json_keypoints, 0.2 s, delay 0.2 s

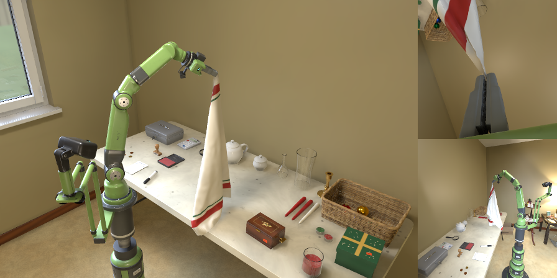R 455 150 723, 82 27 -50, -20 96 19, 2. Camera 363 -1301 1153, 3 89 -45, 100 -4 0
{"arm": {"points": [356.8, 117.8, 783.8, 457.5, 139.5, 721.3, 453.1, 160.9, 725.5]}}

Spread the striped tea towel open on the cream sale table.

{"arm": {"points": [360.7, 141.6, 748.1, 441.0, 158.7, 659.7, 434.8, 182.2, 662.0]}}
